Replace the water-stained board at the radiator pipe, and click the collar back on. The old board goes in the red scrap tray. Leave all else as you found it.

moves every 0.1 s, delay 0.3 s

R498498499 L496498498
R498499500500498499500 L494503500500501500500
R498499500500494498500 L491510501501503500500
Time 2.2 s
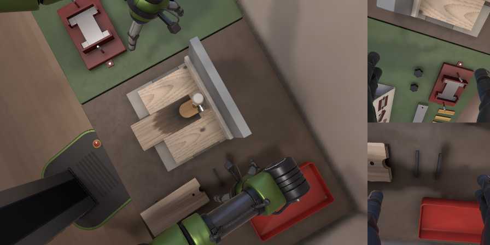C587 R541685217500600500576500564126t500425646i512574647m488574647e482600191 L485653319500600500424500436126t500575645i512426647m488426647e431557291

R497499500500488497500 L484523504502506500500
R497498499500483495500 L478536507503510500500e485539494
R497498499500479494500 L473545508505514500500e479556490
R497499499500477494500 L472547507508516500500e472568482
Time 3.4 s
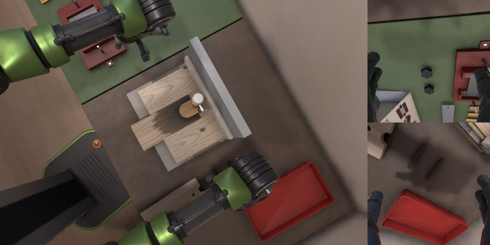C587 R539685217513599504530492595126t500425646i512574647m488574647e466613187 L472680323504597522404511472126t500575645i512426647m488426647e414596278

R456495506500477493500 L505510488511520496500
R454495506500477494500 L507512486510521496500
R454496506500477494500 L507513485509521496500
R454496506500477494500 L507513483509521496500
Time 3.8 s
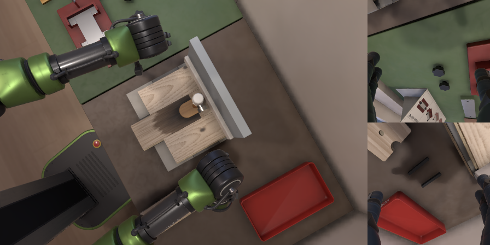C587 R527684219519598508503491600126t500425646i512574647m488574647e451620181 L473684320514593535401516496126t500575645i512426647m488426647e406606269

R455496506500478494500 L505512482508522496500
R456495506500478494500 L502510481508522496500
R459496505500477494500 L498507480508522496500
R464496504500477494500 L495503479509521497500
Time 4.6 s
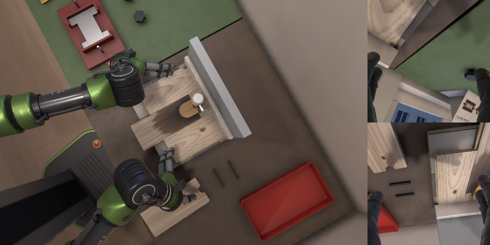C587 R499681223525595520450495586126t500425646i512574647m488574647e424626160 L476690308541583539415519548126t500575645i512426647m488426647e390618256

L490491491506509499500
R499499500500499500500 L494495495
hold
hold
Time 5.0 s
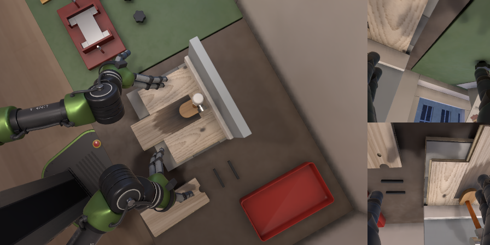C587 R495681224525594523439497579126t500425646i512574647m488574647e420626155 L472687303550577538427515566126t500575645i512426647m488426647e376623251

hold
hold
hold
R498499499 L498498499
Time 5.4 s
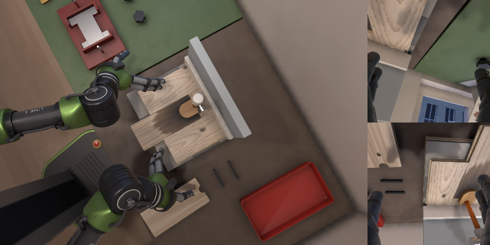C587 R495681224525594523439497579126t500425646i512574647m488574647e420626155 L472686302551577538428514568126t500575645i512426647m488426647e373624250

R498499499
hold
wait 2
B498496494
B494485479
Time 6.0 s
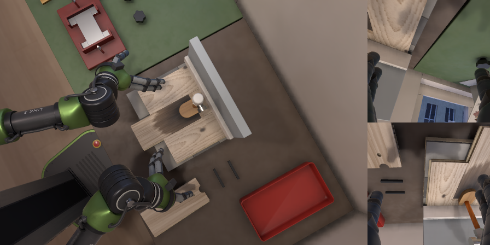C587 R495681224525594523439497579126t500425646i512574647m488574647e420626155 L471686302551577538428514568126t500575645i512426647m488426647e372624250

B489474463
B486468454
B486469455
R500500496501500500500 B490477467
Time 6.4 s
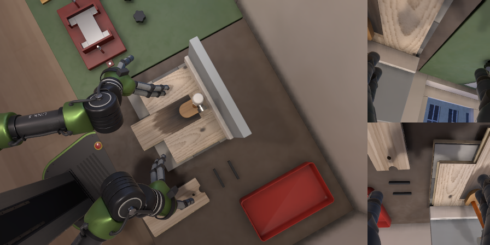C587 R497680216526594521442498581126t500425646i512574647m488574647e420626151 L477687295553577535431515571126t500575645i512426647m488426647e375624247

hold
R496498509
hold
hold
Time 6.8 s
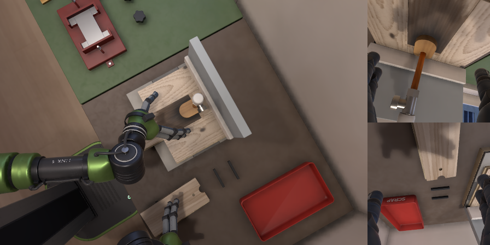C587 R504681185528594520452496587126t500425646i512574647m488574647e418626132 L492685266556577531440513579126t500575645i512426647m488426647e385624233

hold
L502497492501501500500
hold
hold
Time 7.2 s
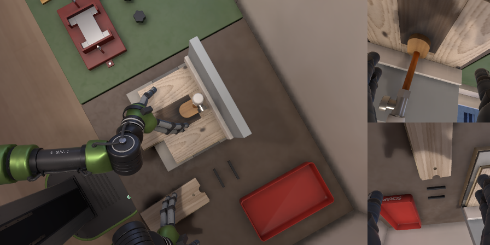C587 R502680191529594519451498587126t500425646i512574647m488574647e418626132 L491687271557577530439515578126t500575645i512426647m488426647e385624233

hold
hold
hold
hold
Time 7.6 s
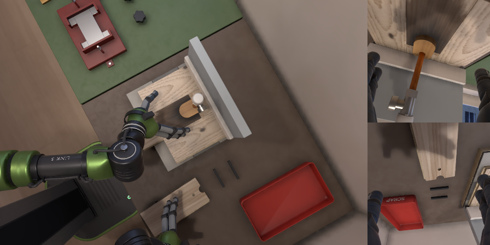C587 R503681188528594519452497587126t500425646i512574647m488574647e418626132 L492686268557577530440514579126t500575645i512426647m488426647e386624233

L500500499t500499500i500501500m500501500
L504503499t500491500i500509500m500509500
L509509501t500488500i500512500m500512500
L516515503t500489500i500511500m500511500
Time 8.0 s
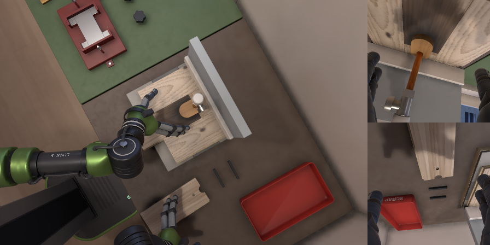C587 R503681189528594519451497587126t500425646i512574647m488574647e418626132 L491686270557577530440514579126t500575645i512426647m488426647e386624233

L521521504t500489500i500511500m500511500
L523522504t500489500i500511500m500511500
L522523504t500489500i500511500m500511500
L517521504501500501500t500489500i500511500m500511500
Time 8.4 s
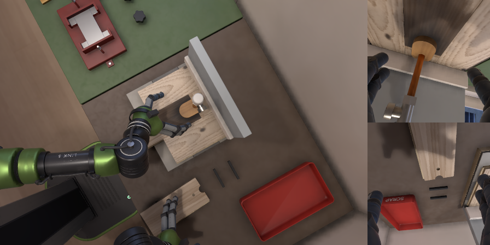C587 R503681188528594519452497587126t500425646i512574647m488574647e418626132 L495690270557577530440514579108t500563646i512438647m488438647e389623233

L513519504t500489500i500511500m500511500
L510516503t500489500i500511500m500511500
L507513503501500500500t500497500i500503500m500503500
L504509502500500500500t500485498i500512499m500512499
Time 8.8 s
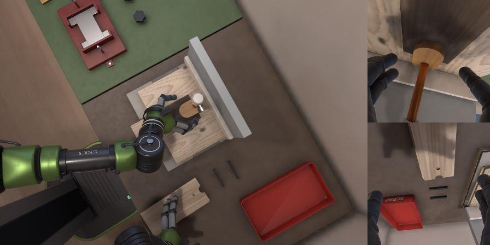C587 R503681189528594519452497587126t500425646i512574647m488574647e418626132 L503698272557577530440513579082t500550646i512451647m488451647e401619234

L501506501499500499500t500495500i500506500m500506500
L499502501t500488500i500512500m500512500
L498500501t500488500i500512500m500512500
Lt500488500i500512500m500512500
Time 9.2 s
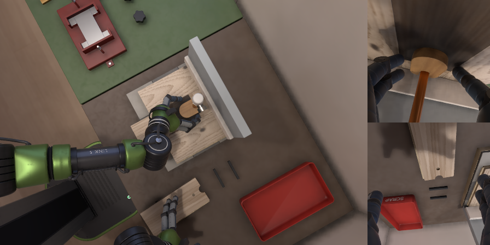C587 R503681189528594519451497587126t500425646i512574647m488574647e417626132 L505703273556577531440513579061t500539645i512461647m488461647e409616235

L498500501t500495499i500503499m500503499
L498497501t500486495i500514496m500509497
L498493500t500474489i500525492m500517494
L497489499t500469486i500530490m500521492
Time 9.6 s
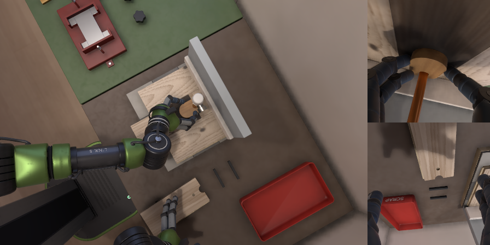C587 R502681189528594519451497587126t500425646i512574647m488574647e417626132 L505703273557576530440514579042t500530646i512468647m488474647e409616235

L494486497t500472488i500531490m500516494
L485488491t500471488i500537487m500511496
L475490486t500474490i500539487m500505500
L466488486i500540487
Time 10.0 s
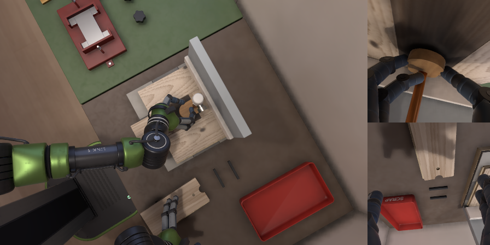C587 R503681189528594519451497587126t500425646i512574647m488574647e418626132 L505701273557577530440514579029t500524643i512465647m488490640e407616235

R499500501t500501500i500499500m500499500 L462484492
R496500505 L463474507
R492501511t500502500i500498500m500498500 L465464521i500542486
R485502521t500506502i500496501m500496501 L468458532
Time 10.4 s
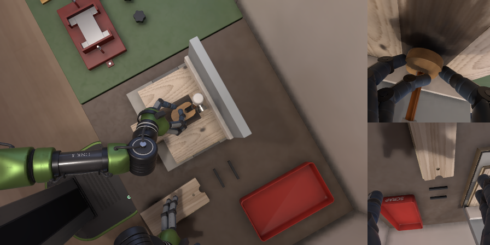C587 R503681189528594519452497587126t500425646i512574647m488574647e417626132 L495696269557577530440514579025t500522643i512463647m488497639e392622233

R479503531t500503500i500497500m500497500 L469457536
R474504540t500506502i500495501m500495501 L470458539
R470505546t500516503i500487503m500487503 L471459541
R468506549t500502500i500499500m500499500 L473461544t500477491
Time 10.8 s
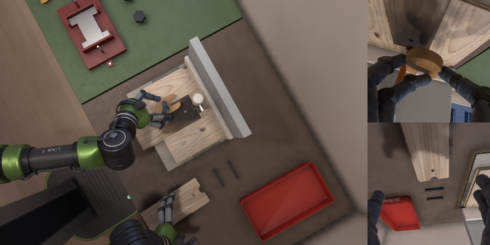C587 R499681193529594519452497587125t500429646i512571647m488571647e418626132 L485685276557577530440514579025t500522643i512463647m488497639e381625234

R467507549t500508501i500494501m500494501 L474464547
R467507549t500494497i500504498m500504498 L475466549
R467508549t500498497i500500498m500500498 L475467550
R468510549t500498497 L476467551
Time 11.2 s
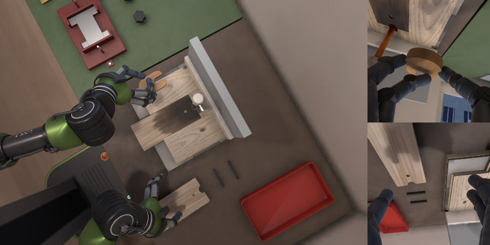C587 R490683209529594519452497588108t500438648i512563649m488563649e423626137 L475672291557577530440514579025t500522643i512463647m488497639e372626234

R469512549t500501499i500498499m500498499 L477468550
R470515549t500505501i500497500m500497500 L478469548
R471517548t500515502i500489502m500489502 L479472544
R473518545t500504500i500498500m500498500 L484477534
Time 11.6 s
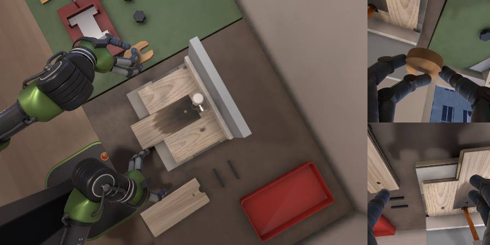C587 R479687226529594519452498588111t500436645i512564647m488564647e427626148 L467660308557577530440514579025t500522643i512463647m488497639e371626235

R476517539t500497499i500501499m500501499 L488484523
R482513530 L493491512
R487509519i500503499m500503499
R493504510 L499497500
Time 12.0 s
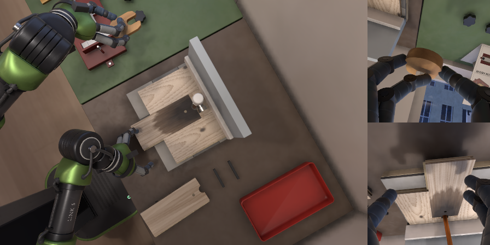C587 R468693244529594519452498588099t500443646i512559647m488559647e428622166 L460651323557577530440514579025t500522643i512463647m488497639e374626239

hold
R499500500 Li500542485
hold
hold
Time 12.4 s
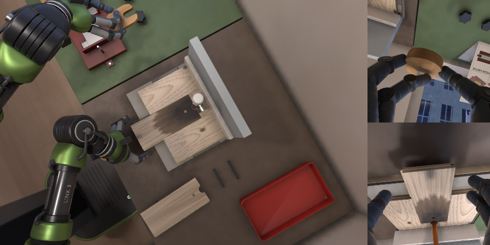C587 R465696250529594519452497587106t500438645i512561646m488561646e428620172 L460650325557577530440514579025t500522643i512463647m488497639e374625239

hold
hold
L500499498t500477492
R501499498 L500499497
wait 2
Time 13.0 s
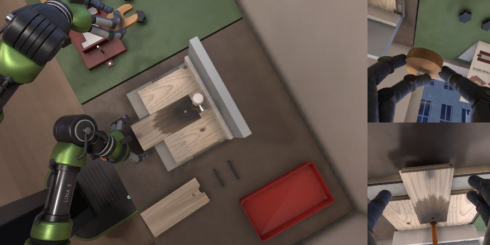C587 R465696250528594519452497587106t500438645i512561646m488561646e428619172 L460650325557577530440514579025t500522643i512463647m488497639e375625239

R500500498 L500499498
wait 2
R501505499
R503512500
R506522502501501500500
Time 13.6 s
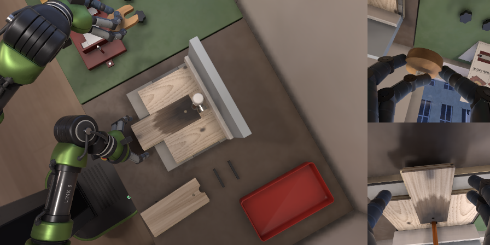C587 R465696249528594519451497587106t500438645i512561646m488561646e428619172 L460650324557577530440514579025t500522644i512463647m488497639e374625239

R507528503
R506527503
R504521501
R502512500
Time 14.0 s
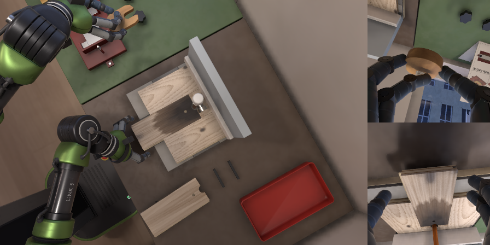C587 R466700250529594519452497588106t500438645i512561646m488561646e429619174 L460650324557577530440514579025t500522644i512463647m488497639e375625239

R501505499500500500500
hold
Rt500504500i500495500m500495500
Rt500512500i500488500m500488500
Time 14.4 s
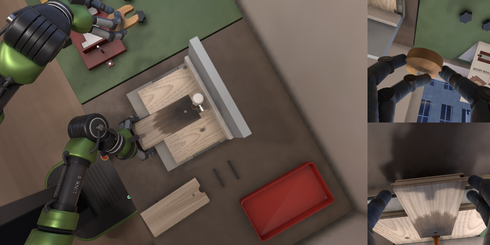C587 R468708251529594519452497588106t500438645i512561646m488561646e430616180 L460650325557577530440514579025t500522644i512463647m488497639e374625239

Rt500510501i500492501m500492501
Rt500502500i500498500m500497500 Lt500478492i500542484
Rt500507501i500494501m500494501
Rt500522499i500482500m500482500
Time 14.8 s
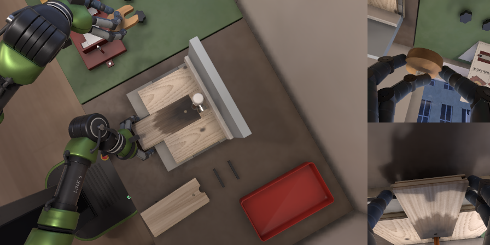C587 R468708251529594519452497588099t500442645i512557646m488557646e430616180 L460650324557577530440514579025t500522644i512463647m488497639e374625239

Rt500537495i500471498m500471498
Rt500540493i500469497m500468497
Ri500468497m500467497
Rt500535495i500469498m500469498
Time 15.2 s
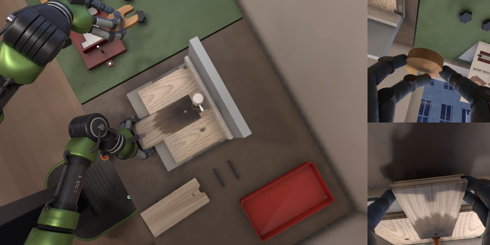C587 R468708251529594519452497588089t500447646i512553647m488553647e430616180 L460650324557577530440514579025t500523644i512464647m488497639e375625239

R499499499t500532496i500471498m500471498
R497499497t500530497i500474499m500473499
R494499496t500528498i500475499m500475499
R488499492t500527498i500476499
R482499489m500476499
R476499486i500477499
R472499484t500526498
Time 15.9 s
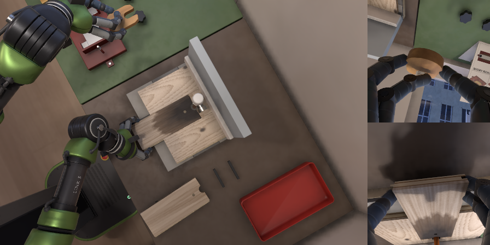C587 R468709251529594519452497588089t500448645i512553647m488554647e430616179 L460650325557577530440514579025t500523644i512464647m488497639e374625239

R472499484m500477499
R475499485
R481499488
R487499492t500520500i500483500m500483500
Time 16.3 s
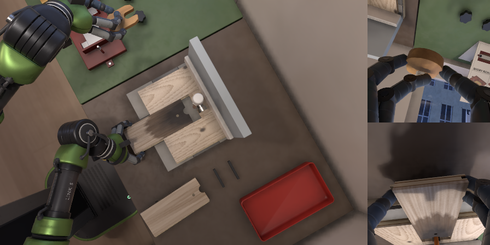C587 R460708247529594519452497588089t500448645i512553647m488554647e427619173 L460650324557577530440514579025t500523644i512464647m488497639e374625239

Rt500507500i500494500m500494500
Rt500499500i500501500m500501500
Rt500498500i500502500m500502500
Rt500497500i500503500m500503500
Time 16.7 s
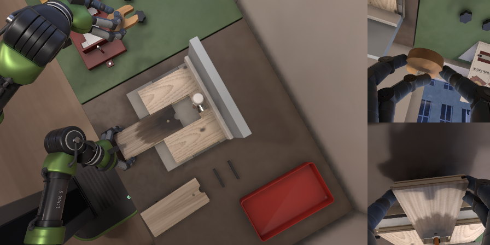C587 R453708243529594519452497588089t500448645i512553647m488554647e424621168 L460650324557577530440514579025t500523644i512464647m488497639e375625239

Rt500496500i500504500m500504500
Rt500491500i500508500m500508500
Rt500493500i500505500m500505500
hold
Rt500499500
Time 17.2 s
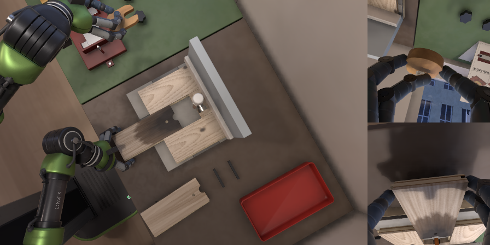C587 R453708242529594519452497588098t500443645i512557647m488558647e424621168 L460650324557577530440514579025t500523644i512464647m488497639e375625239

hold
R503499501
R508499504
R518499509
R526500513
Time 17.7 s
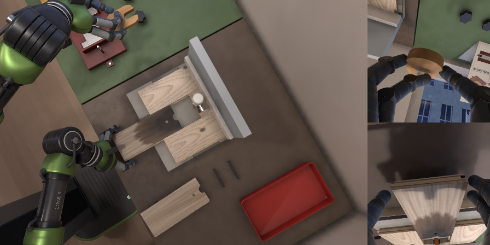C587 R453708242529594519452497588108t500437645i512561647m488562647e424621168 L460650324557577530440514579025t500523644i512464647m488497639e375625239

R531500515
R532499516
R526499513
R519499508
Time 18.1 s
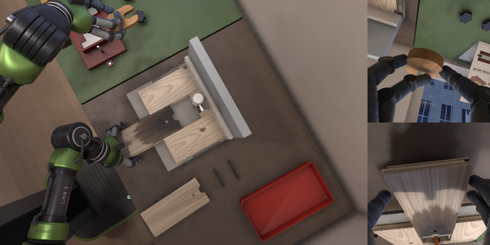C587 R459708246529594519452497588108t500437645i512561647m488562647e426620172 L460650324557576530440514579025t500523644i512464647m488497639e375625239

hold
R504498501
hold
R500499499
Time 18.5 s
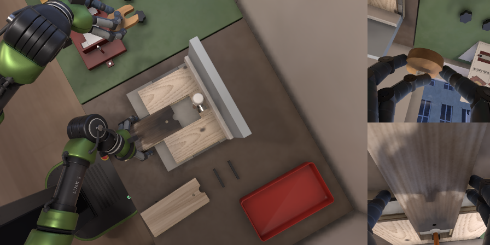C587 R468709251529594519452497588108t500437645i512561647m488562647e430616179 L460650325557577530440514579025t500523644i512464647m488497639e375625239

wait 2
Rt500509500i500492500m500492500
Rt500512500i500488500m500488500
Rt500503500i500499500m500499500
Rt500511501i500492501m500492501
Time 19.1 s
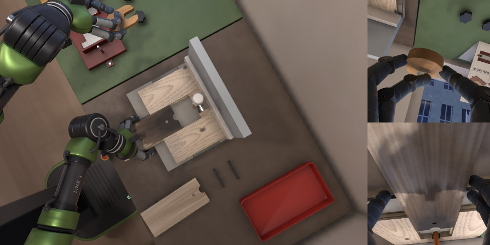C587 R468708251529594519452497588107t500437645i512561647m488562647e430616180 L460650324557577530440514579025t500523644i512464647m488497639e375625239

Rt500524499i500482500m500482500
Rt500539495i500469498m500469498
Rt500539494i500469498m500469498
Rt500539493i500468497m500468497
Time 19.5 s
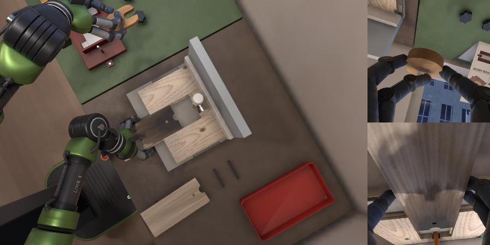C587 R468708251529594519452497588094t500445645i512555647m488556647e430616180 L460650324557577530440514579025t500523644i512464647m488497639e375625239

Rt500536494i500469497m500469497
Rt500535495i500471498m500471498
R497499498t500533496i500472498m500472498 Lt500478492i500541483
R493499495t500531496i500474498m500474498
R486499491t500530497i500475499m500475499
R477499486t500529497
R469499482t500528497i500476499m500476499
